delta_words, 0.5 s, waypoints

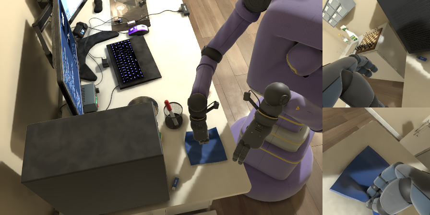R 98 1061 585, -3 95 31, 12 31 -94, 1, tips 16 28 106, 26 44 106, 7 44 106. L 211 829 412, 0 100 0, 57 0 82, 83, tips 17 11 104, 26 -92 107, 7 -92 107. Camera 1095, -6 82 57, 100 7 0

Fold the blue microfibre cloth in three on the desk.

R right 4 up 7 near 21 tipaway 14 tipleft 2 close 1t502517494i500491496m500495498 L right 0
